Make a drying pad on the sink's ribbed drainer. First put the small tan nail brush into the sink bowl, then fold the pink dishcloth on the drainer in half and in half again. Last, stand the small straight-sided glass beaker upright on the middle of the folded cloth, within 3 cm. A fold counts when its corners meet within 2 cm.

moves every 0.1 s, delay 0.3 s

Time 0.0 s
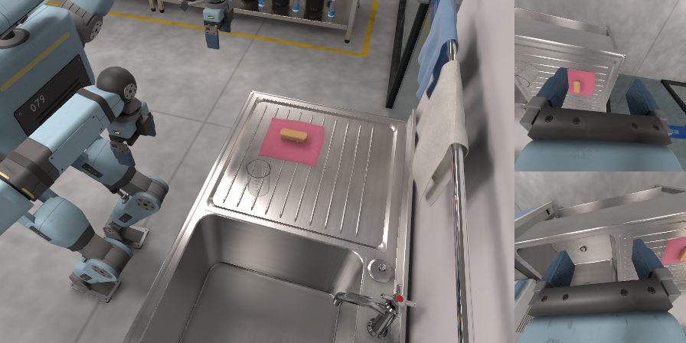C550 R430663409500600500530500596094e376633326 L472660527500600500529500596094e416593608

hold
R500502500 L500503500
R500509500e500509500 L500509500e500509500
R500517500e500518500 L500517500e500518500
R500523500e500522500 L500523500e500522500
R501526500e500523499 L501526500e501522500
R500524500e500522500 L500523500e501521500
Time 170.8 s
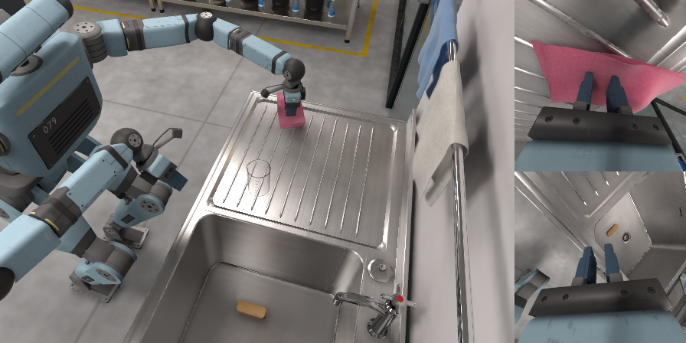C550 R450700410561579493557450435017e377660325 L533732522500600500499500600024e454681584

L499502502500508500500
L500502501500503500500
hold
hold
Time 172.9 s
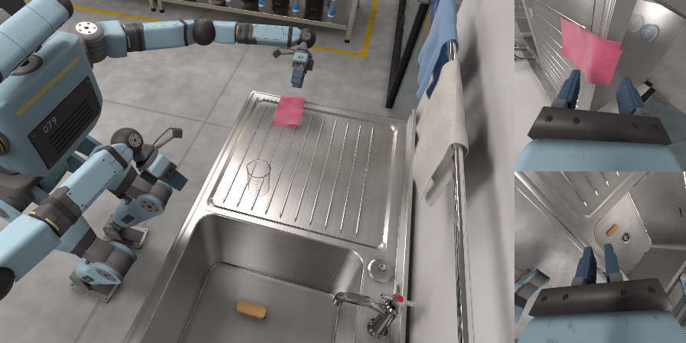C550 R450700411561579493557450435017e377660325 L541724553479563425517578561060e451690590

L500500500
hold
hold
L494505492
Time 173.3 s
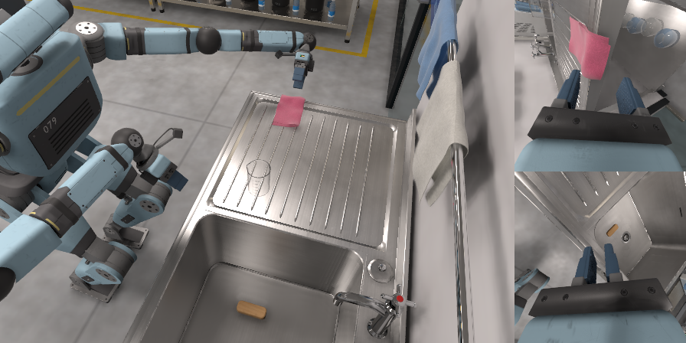C550 R450700410561579493557450435017e377660325 L542727558477549416513587548060e455691579

L486509483
L485510479
L489509475
L492506473e493506510
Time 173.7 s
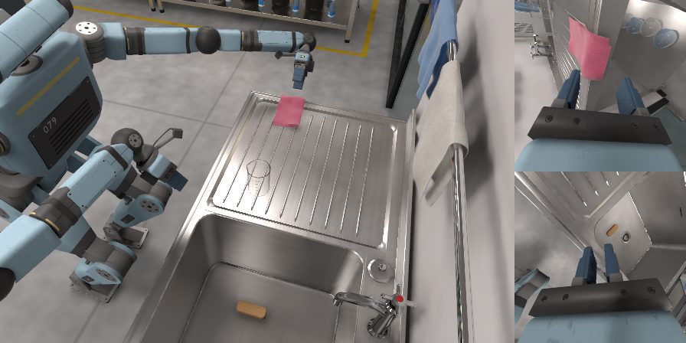C550 R450700410561579493557450435017e377660325 L542727557477550417513587548060e453693583

L493502476499500500497e494502508
L495499486
L498496493
L500493499500500500486
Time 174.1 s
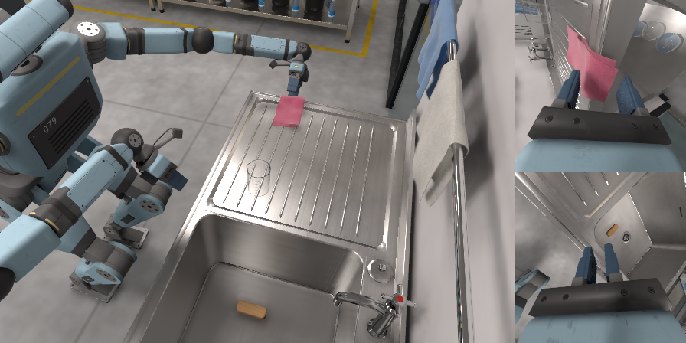C550 R450700410561579493557450435017e377660325 L536732545477550417513586549060e447699592

L501492504500500500471
L501494506
L501497504500500500491
L501500503
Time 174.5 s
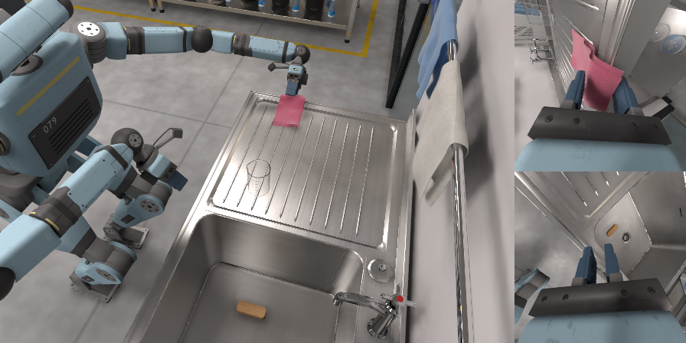C550 R450700410561579493557450435017e377660325 L535730542477550416513587548043e446699594

L501502503
hold
L500501500
L500501500500500500490
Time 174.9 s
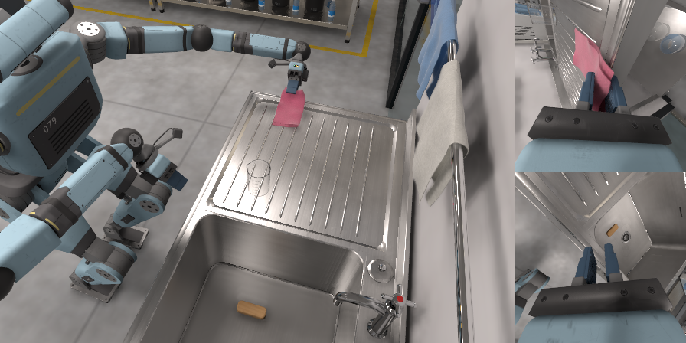C550 R450700410561579493557450435017e377660325 L535729544477550416513587548020e447698594

L500500500500500500490
L500500500500500500491
L500500500500500500491
L500500500500500500491
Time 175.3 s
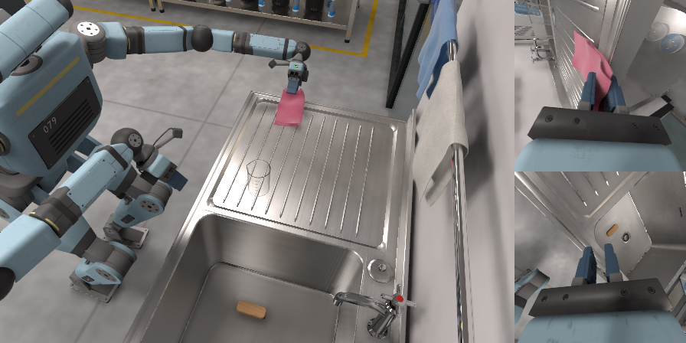C550 R450700410561579493557450435017e377660325 L535729544477550416513587548017e447698594

L500500500500500500492
L500500500500500500492
L500500500500500500492
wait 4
L500495499496500501500
L500489499493500502514
L499487498492500502500
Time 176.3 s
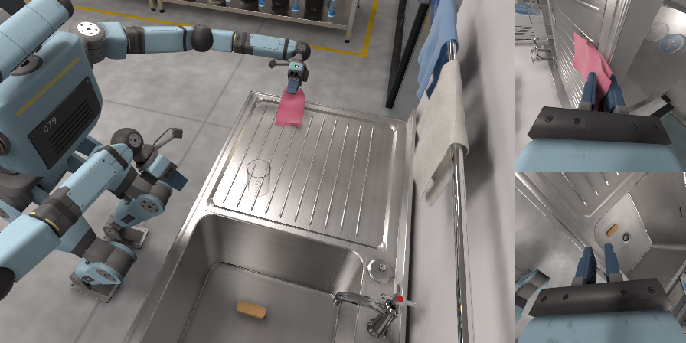C550 R450700410561579493557450435017e377660325 L535729544477550416513587548016e447698594

L499486497492500502500
L499491498495500501500
L500497500498500501490
L501503502
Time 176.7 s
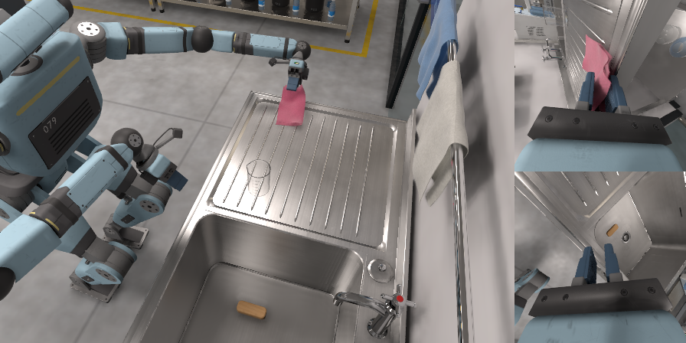C550 R450700410561579493557450435017e377660325 L535725543476541412511591539029e447699593

L501505502
L500504501
hold
hold
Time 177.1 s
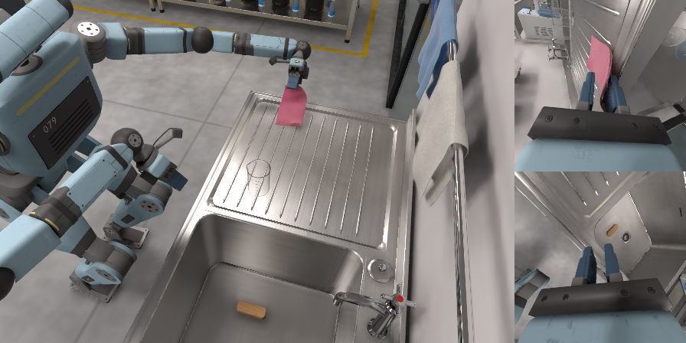C550 R450700410561579493557450435017e377660325 L535724543475537411510593536020e447699593

L500500500500500500480
hold
hold
hold
hold
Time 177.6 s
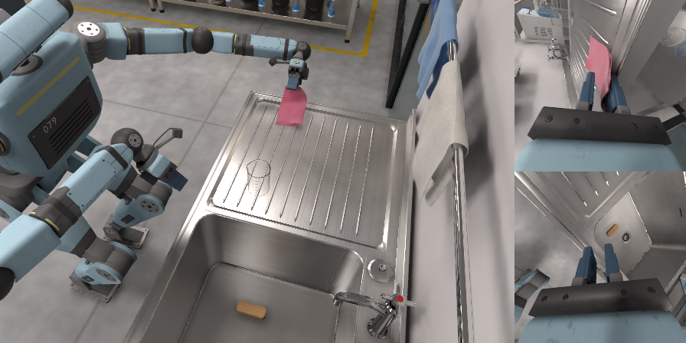C550 R450700410561579493557450435017e377660325 L535724544475537411510593536016e447700593

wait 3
L498494493509500497500
L496488485517500495500
L495484483520500494500
L496486483521500494500e499476509
